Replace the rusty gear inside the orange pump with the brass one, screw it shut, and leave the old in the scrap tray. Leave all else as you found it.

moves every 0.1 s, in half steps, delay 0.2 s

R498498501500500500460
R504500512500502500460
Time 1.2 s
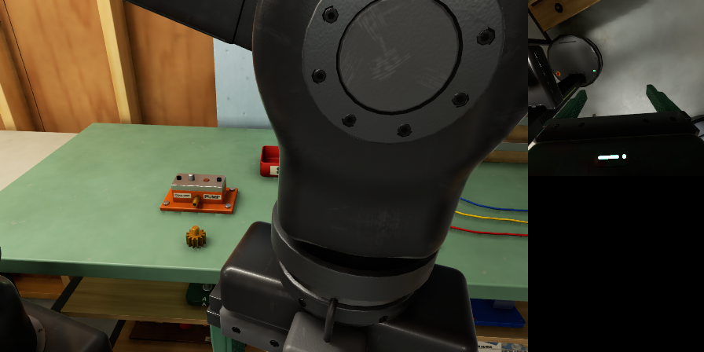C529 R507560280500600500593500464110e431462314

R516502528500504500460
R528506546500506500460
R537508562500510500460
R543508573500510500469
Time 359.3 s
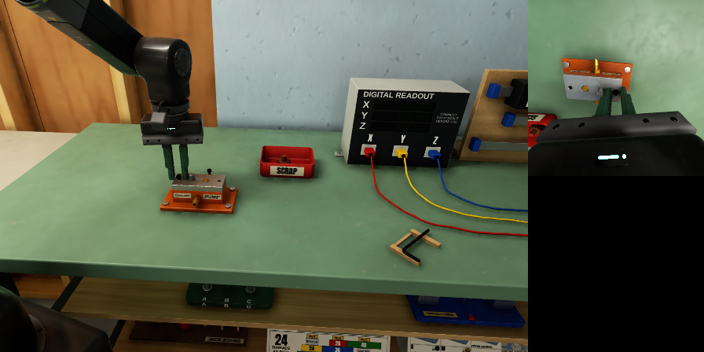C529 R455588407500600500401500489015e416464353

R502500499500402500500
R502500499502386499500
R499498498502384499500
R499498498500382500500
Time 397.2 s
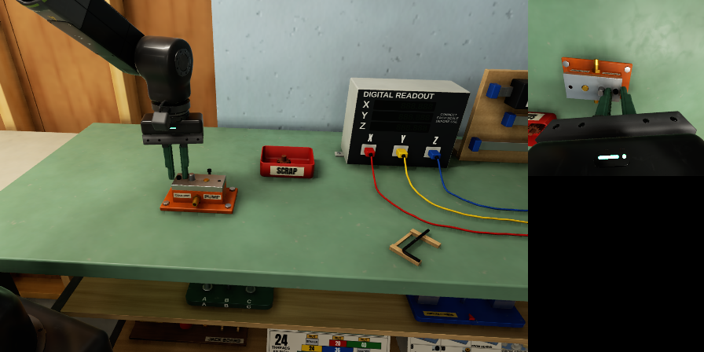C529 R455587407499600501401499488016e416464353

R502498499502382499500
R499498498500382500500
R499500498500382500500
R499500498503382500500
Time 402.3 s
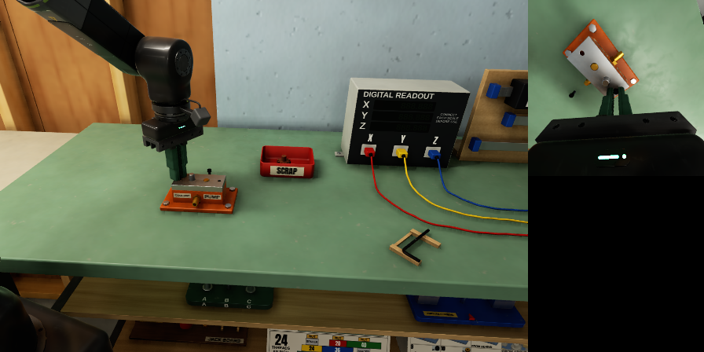C529 R455588407498600501434499425008e416464353

R499498498498578501500
R499498498500560500500
R499498498500530500500
hold
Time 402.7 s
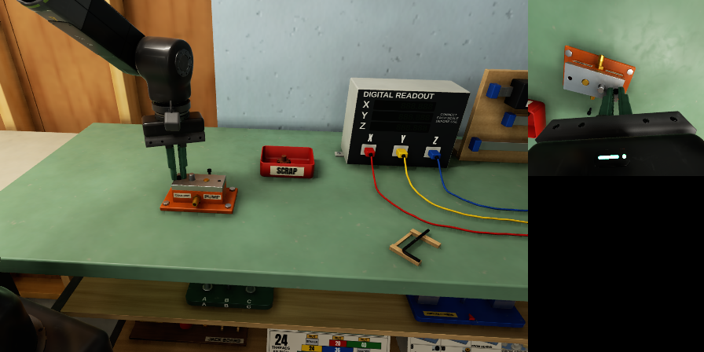C529 R455588407498600501403499475008e416464353

hold
R499498498500500500508
hold
hold
hold
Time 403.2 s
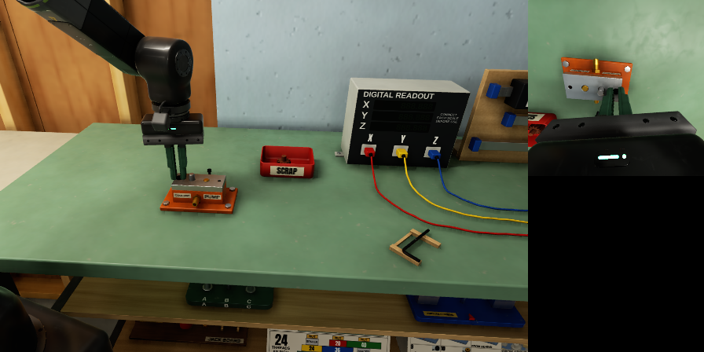C529 R455588407499600501401499489008e416464353

hold
hold
hold
R499500498500474500500
R499500498502426499500
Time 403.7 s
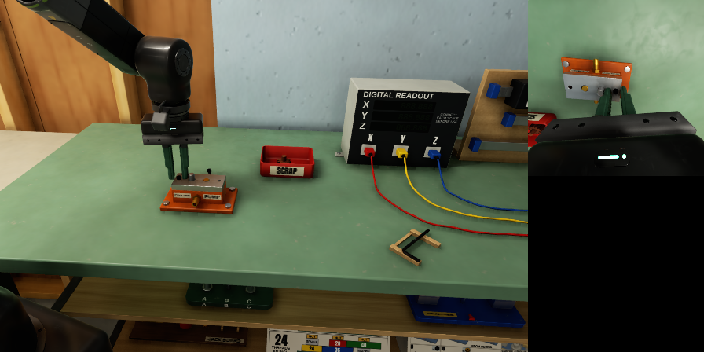C529 R455588407499600501401499488016e416464353

R500500497502392499500
R502498499502382499500
R500498500500382500500
R499500498500382500500
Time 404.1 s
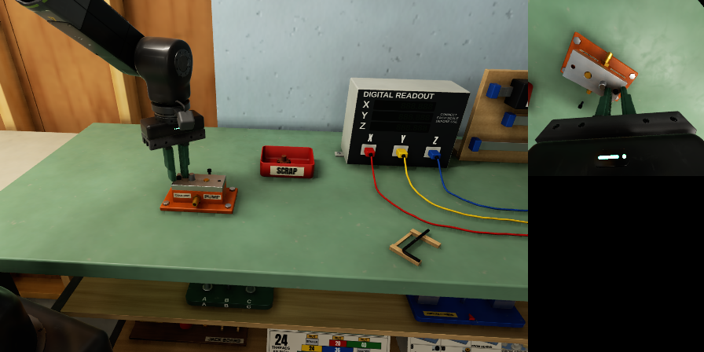C529 R455588407499600501424500435016e416464353

R499500498503382500500
R499500498503382500500
R500498497502382499500
R499498498502382499500
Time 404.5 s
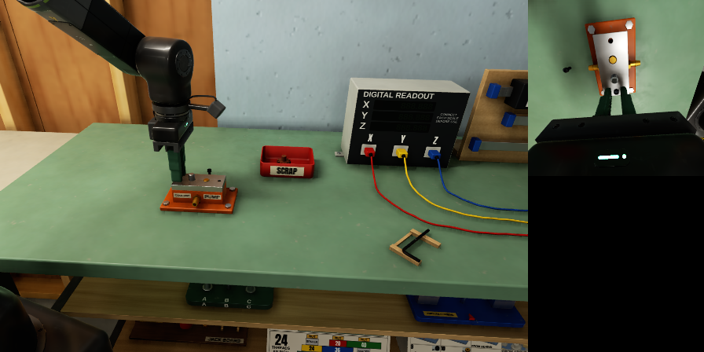C529 R455588406498600501503501400016e416464353

R499498498500382500500
R499500498500382500500
R499500498502382499500
R499500498502382499500
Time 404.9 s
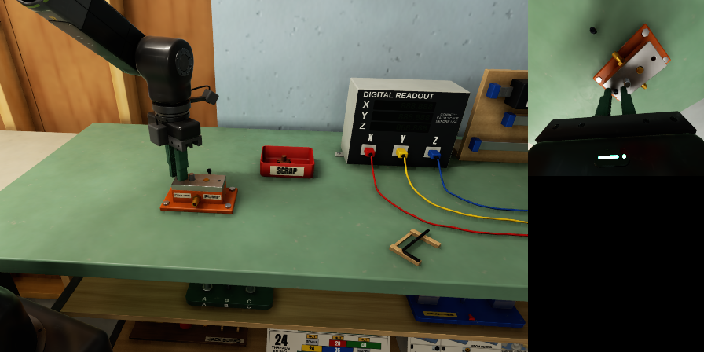C529 R455588406498600500580501440016e416464353

R499498498502408499500
R500498500500456500500
hold
R500500497
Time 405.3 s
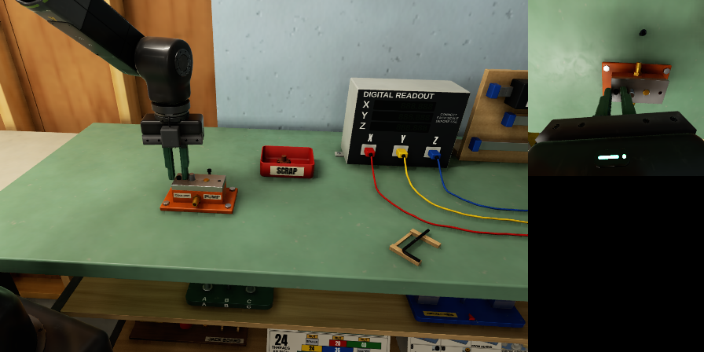C529 R455588406499600500599501510016e416464353

hold
hold
hold
R499498498500500500497
hold
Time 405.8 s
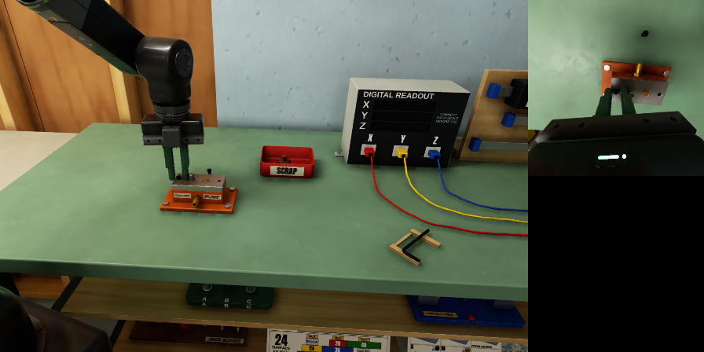C529 R456588406499600499599501511016e416464353

hold
hold
R500500500502500499497
hold
R499498498500500500497
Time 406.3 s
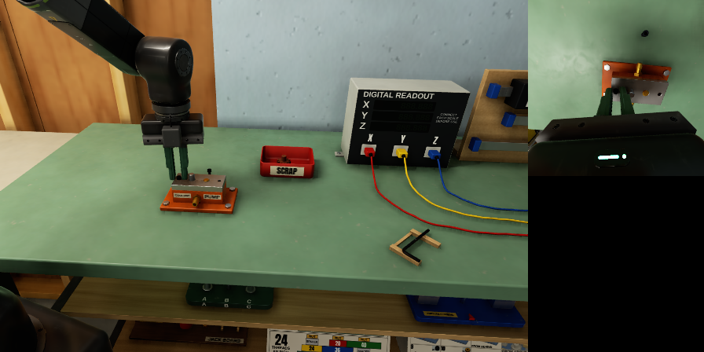C529 R456588406499600499599501511010e416464353

hold
hold
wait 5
R499498498500518500500
R499498498500550500500
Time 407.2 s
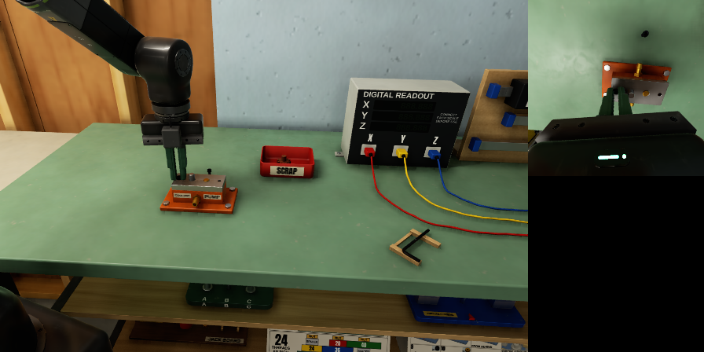C529 R456588406499600499599501512008e416464353

R499498498500572500500
R499498498498578501500
R499498498498578501500
R499498498500578500500
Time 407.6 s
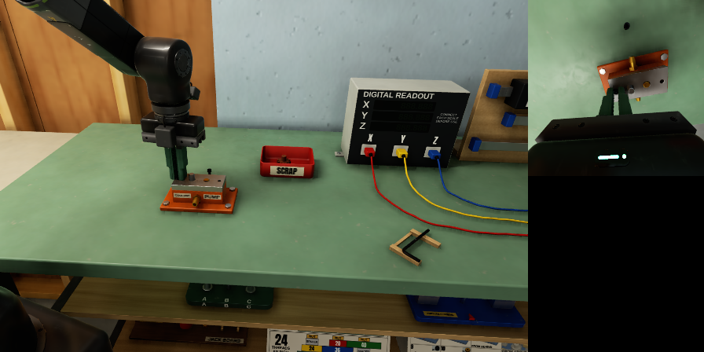C529 R455588406499600500596501472008e416464353

R500498500500578500500
R500498500498578501500
R500498500498578501500
R499498498500578500500
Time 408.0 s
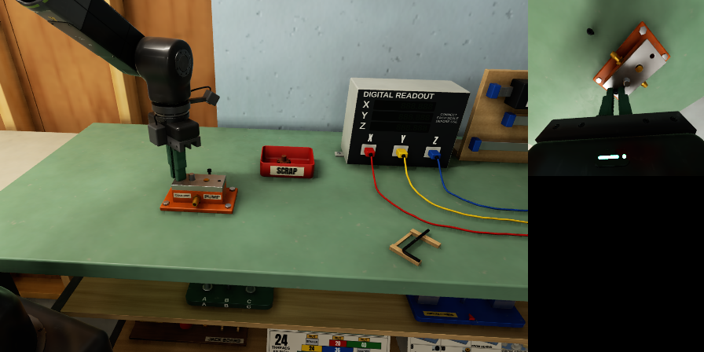C529 R455588406498600500564501423008e416464353

R499498498500578500500
R499498498500578500500
R499498498500580500500
R499498498500486500500
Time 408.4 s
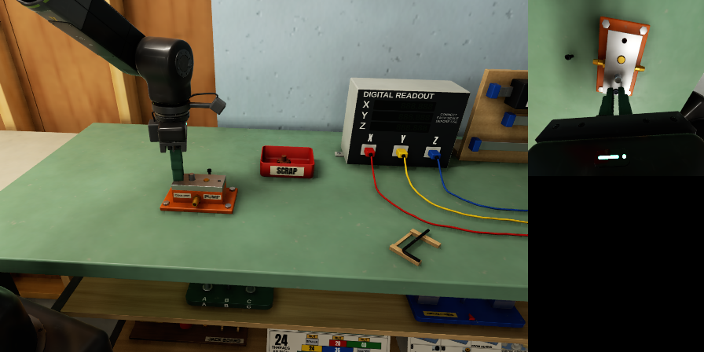C529 R455588406498600500510500400008e416464353

hold
hold
hold
hold
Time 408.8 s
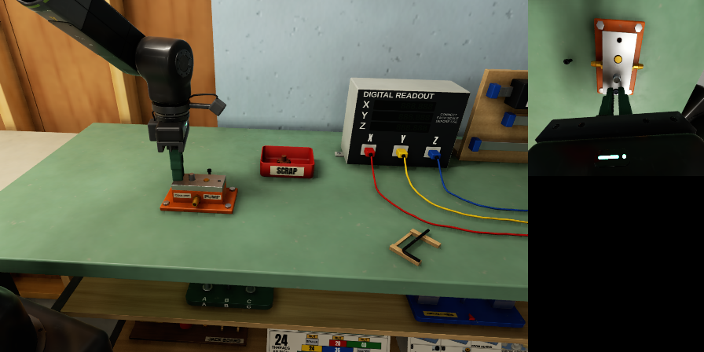C529 R455588406498600500508500400008e416464353

R499498498500500500508
hold
hold
hold
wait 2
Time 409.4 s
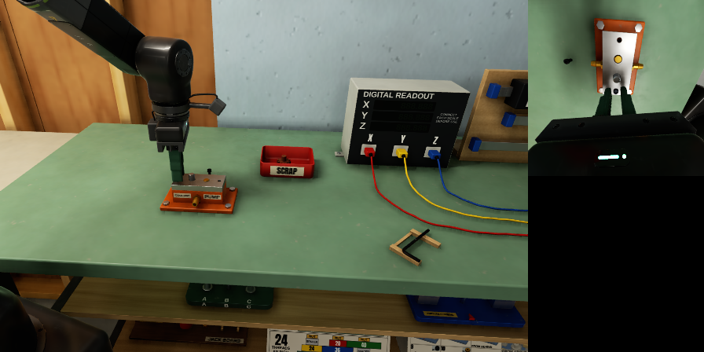C529 R455588406498600500509500400016e416464353

R499500498500476500500
R500500500502430499500
R502500499502400499500
R500500497502392499500
R499498498500390500500
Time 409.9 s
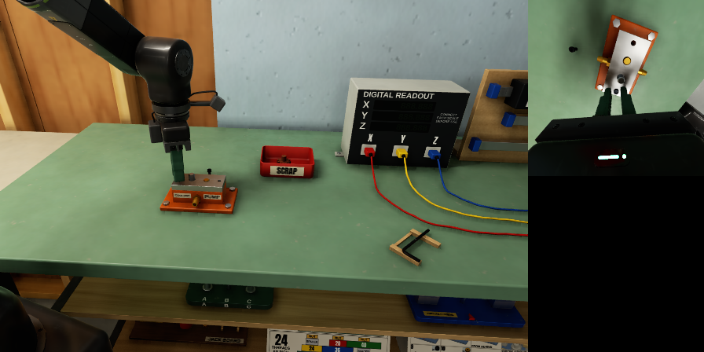C529 R455588406498600500542501409016e416464353

R500498500500414500500
R500500500500458500500
hold
hold
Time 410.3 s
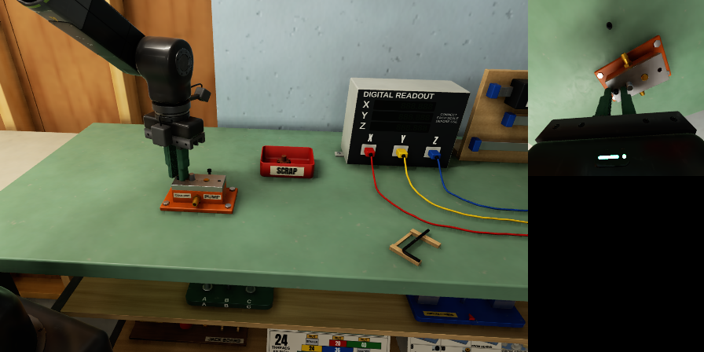C529 R455588406498600499590501456016e416464353

hold
hold
R499498498500500500497
hold
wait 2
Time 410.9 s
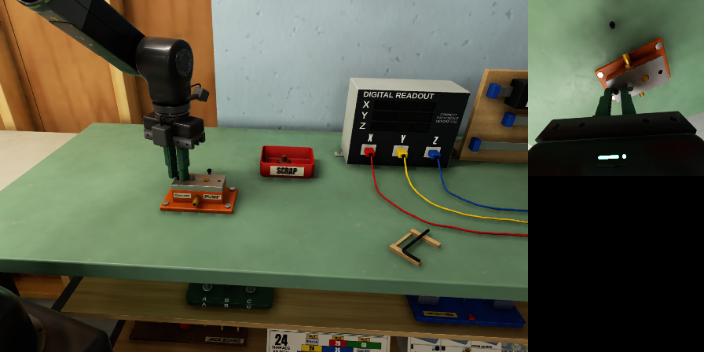C529 R455588406498600499591501458016e416464354

R499500498500500500497
hold
R499500498500500500497
hold
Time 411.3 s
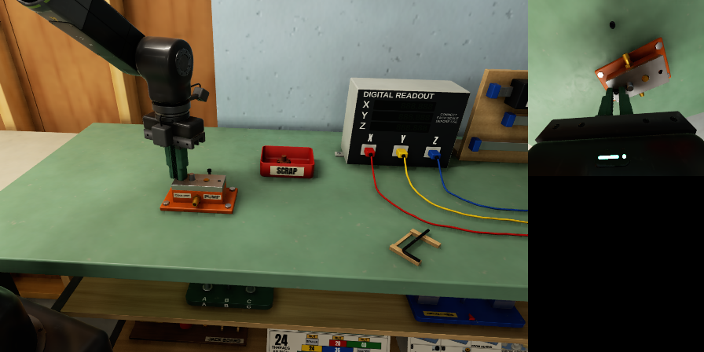C529 R455588406498600499591501458010e416464354

R499498498
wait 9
R499498498502506499500
R499498498500514500500
R499498498500520500500
R499498498500522500500
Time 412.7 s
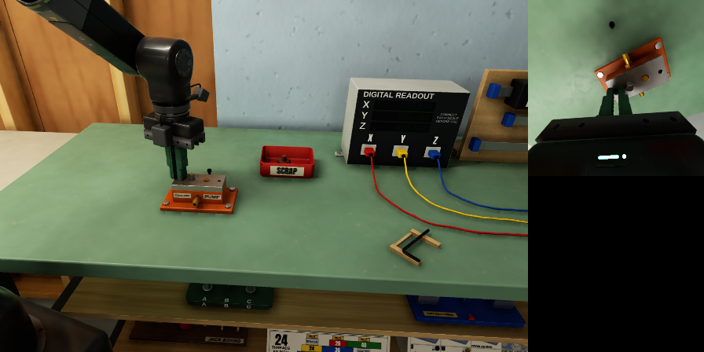C529 R455588406499600499590501456008e416464353

R499498498500522500500
R499498498501522502500
R499498498501522502500
R500498500500522500500
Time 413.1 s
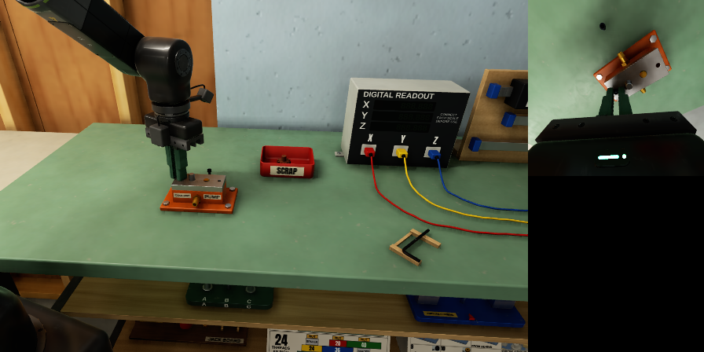C529 R455588406499600499582501443008e416464353

R500498500500522500500
R499498498500492500500
hold
hold
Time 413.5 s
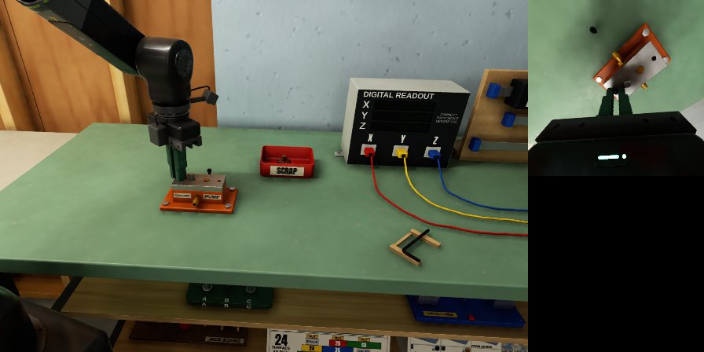C529 R455588406498600500572501430008e416464353

hold
hold
R499498498500500500507
hold
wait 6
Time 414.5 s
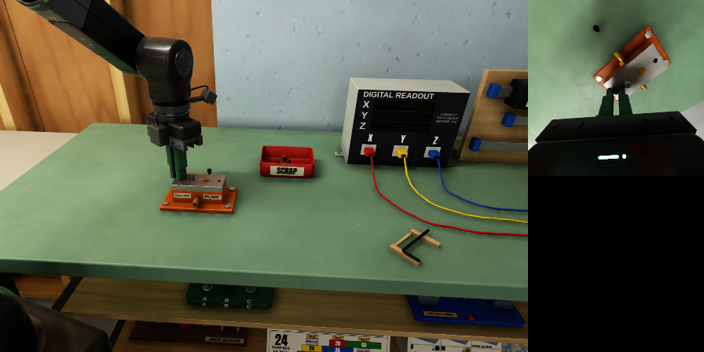C529 R455588406498600499577501436008e416464353

hold
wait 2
R499500498500484500500
R500500500500454500500
R500500500502450499500
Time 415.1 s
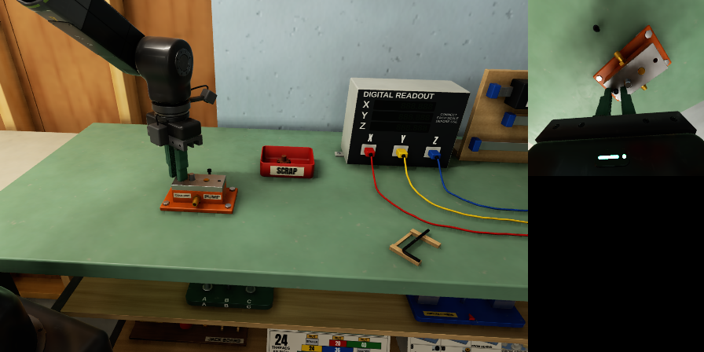C529 R455588406498600499577501436015e416464353

R500500497502474499500
hold
R500498500500500500500
hold
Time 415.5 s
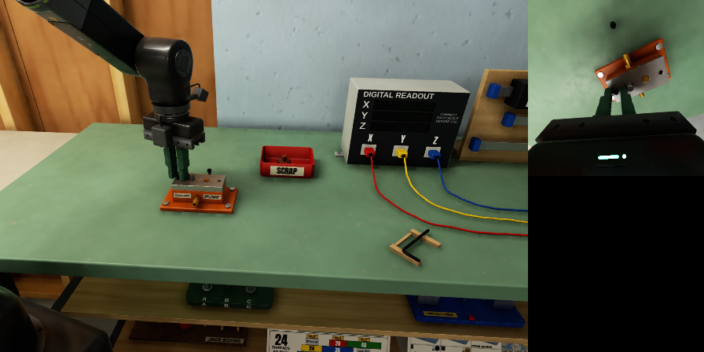C529 R455588406499600499591501459015e416464353

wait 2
R499500498500500500494
hold
R499498498500500500494
R499498498
hold
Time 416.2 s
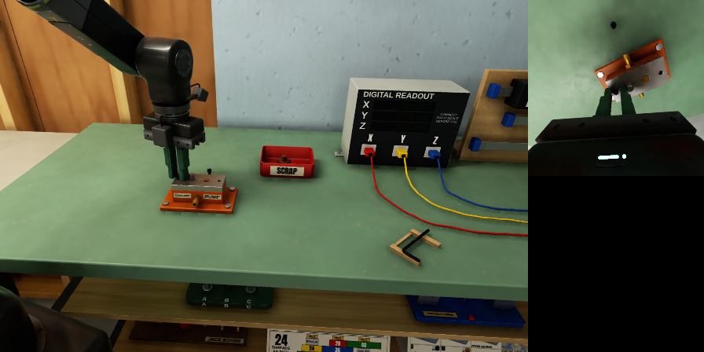C529 R455588406499600499591501460015e416464354

hold
R499500498500500500496
R499500498500500500497
hold
R499498498500500500497
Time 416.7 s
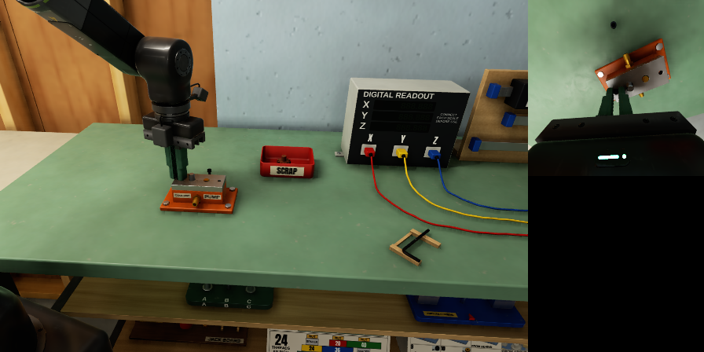C529 R455588406499600499591501459009e416464353

hold
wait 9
R499498498500504500500
R499498498500514500500
R499498498500520500500
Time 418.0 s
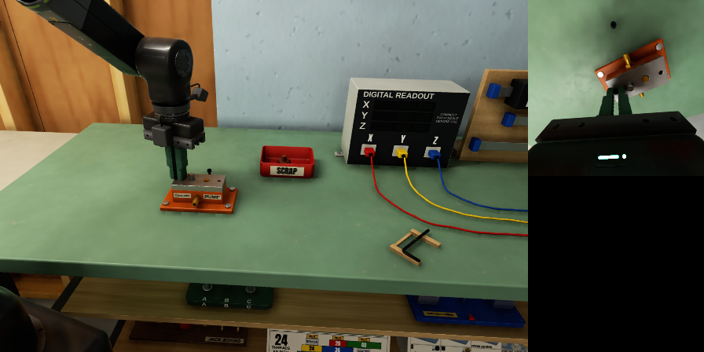C529 R455588406499600499591501459007e416464353

R499498498500522500500
R500498500500522500500
R500498500500522500500
R500498500500522500500
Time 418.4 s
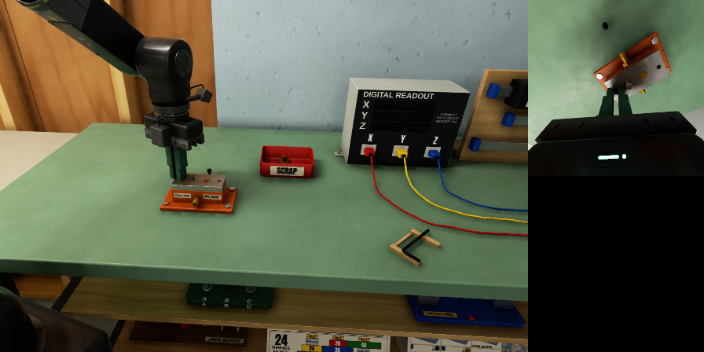C529 R455588406499600499585501447008e416464353

R499498498500522500500
R499498498500522500500
R499500498500492500500
hold
